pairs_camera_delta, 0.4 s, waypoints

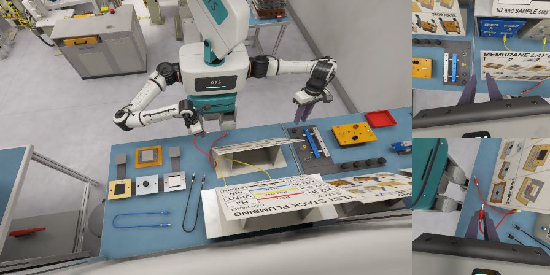R -20 -22 1015, 25 39 89, 26 85 -45, 14. L 446 -83 884, 8 63 78, -94 30 -14, 28. Base. Camera 1060, -1 -46 -89

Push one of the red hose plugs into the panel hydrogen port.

R: position x=-18 y=+39 z=-70 rotation rx=+0.0 ry=+16.1 rz=+20.2 grip=-14 | L: position x=+0 y=+0 z=+0 | base forward=+0 left=+0 turn_left=+0.0
